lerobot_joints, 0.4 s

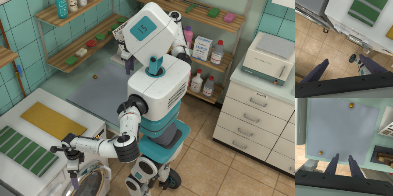R joints 118 49 -112 120 -74 82 60, 379 -202 1009, -1 -1 -100, 11 -99 1, 40. L joints 55 135 -79 130 100 -64 35, 150 517 947, 0 0 -100, 64 -76 -1, 128. Torso joints 388. Base. Camera -519 990 2254, 38 -60 -71, -82 -57 5
{"right_j1.pos": 118.0, "right_j2.pos": 49.2, "right_j3.pos": -111.8, "right_j4.pos": 120.2, "right_j5.pos": -74.1, "right_j6.pos": 82.0, "right_j7.pos": 60.0, "right_grip.pos": 31, "left_j1.pos": 55.0, "left_j2.pos": 135.4, "left_j3.pos": -78.6, "left_j4.pos": 130.2, "left_j5.pos": 100.1, "left_j6.pos": -64.1, "left_j7.pos": 35.2, "left_grip.pos": 100, "t1.pos": 388.3, "forward.pos": 0.0, "left.pos": 0.0, "turn_left.pos": 0.0}

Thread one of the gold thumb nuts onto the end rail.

{"right_j1.pos": 110.7, "right_j2.pos": 39.0, "right_j3.pos": -111.4, "right_j4.pos": 123.7, "right_j5.pos": -80.7, "right_j6.pos": 74.7, "right_j7.pos": 58.8, "right_grip.pos": 31, "left_j1.pos": 55.0, "left_j2.pos": 135.5, "left_j3.pos": -78.6, "left_j4.pos": 130.3, "left_j5.pos": 100.1, "left_j6.pos": -64.1, "left_j7.pos": 35.1, "left_grip.pos": 100, "t1.pos": 388.3, "forward.pos": -0.1, "left.pos": 0.0, "turn_left.pos": 0.0}
